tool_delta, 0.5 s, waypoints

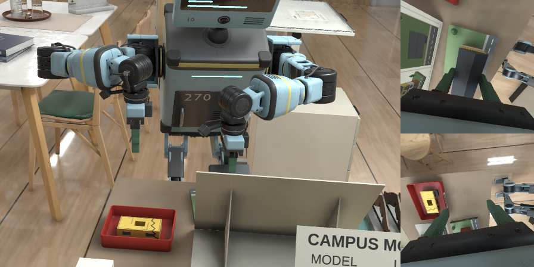R -147 638 1292, 0 100 0, -10 0 100, 88. L 119 701 1259, 0 100 0, -11 0 99, 55. Base. Camera 1568, 2 43 90, 100 -5 0

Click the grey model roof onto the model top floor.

R500500501500500500500 L500501506500500500489 B500500500
